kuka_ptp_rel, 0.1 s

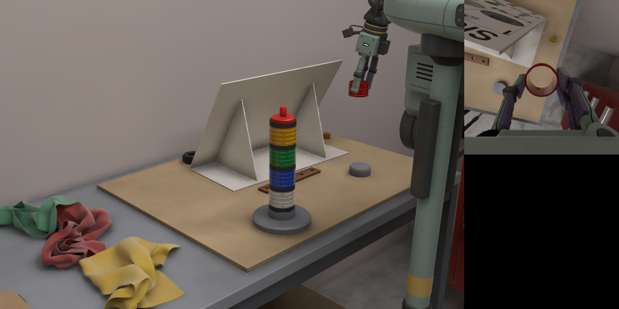R joints 79 100 -68 99 -75 97 -3, 694 -206 209, 19 9 -98, 47 -88 1, 54. Torso joints 583. Base. Camera -564 902 613, 82 -45 -35, -49 -87 -2

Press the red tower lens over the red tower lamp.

PTP_REL {A1 0.78, A2 1.30, A3 2.05, A4 1.27, A5 2.10, A6 1.13, A7 1.63}
GRIP(44.8)
